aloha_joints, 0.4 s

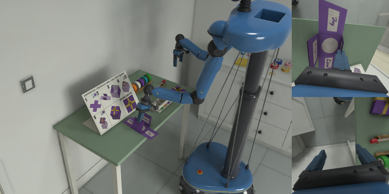R joints 7 24 85 0 -110 -7, 571 -276 142, 0 0 -100, 0 100 0, 94. L joints 26 6 95 -19 -87 -37, 448 482 75, 6 40 -91, 14 90 41, 0. Torso joints 744. Base. Camera -446 1758 1356, 45 -68 -57, -83 -56 1
[0.462, 0.109, 1.666, -0.340, -1.522, -0.646, 0.00, 0.122, 0.426, 1.491, 0.000, -1.918, -0.122, 1.00, 0.744, 0.000, 0.000, 0.000]

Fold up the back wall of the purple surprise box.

[0.332, 0.019, 1.661, -0.566, -1.379, -0.465, 0.00, 0.122, 0.427, 1.490, 0.000, -1.918, -0.122, 1.00, 0.743, 0.000, 0.000, 0.000]
